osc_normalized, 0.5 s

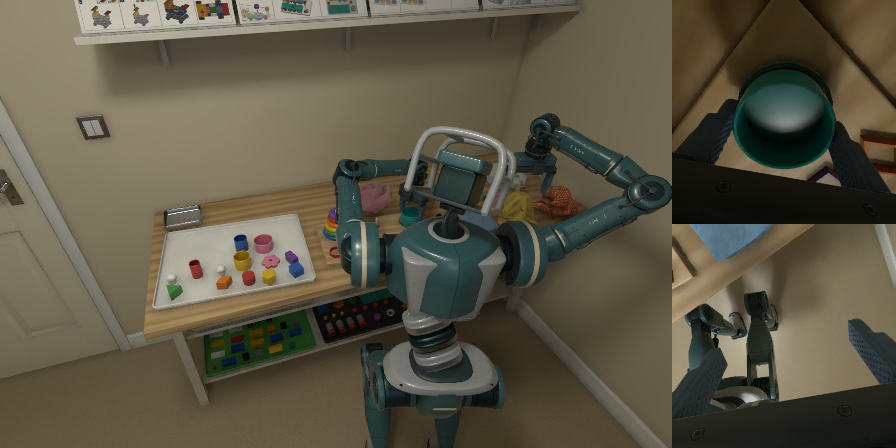R 285 -303 289, 0 0 -100, 0 -100 0, 110. L 499 -7 56, 0 0 -100, -75 -66 0, 79. Base. Camera -743 277 909, 81 1 -59, 0 -100 -1

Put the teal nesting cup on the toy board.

[0.000, 0.000, 0.000, 0.000, 0.000, 0.000, -1.00, -0.008, -0.003, -0.033, 0.000, 0.000, 0.000, -0.35, 0.000, 0.000, 0.000]
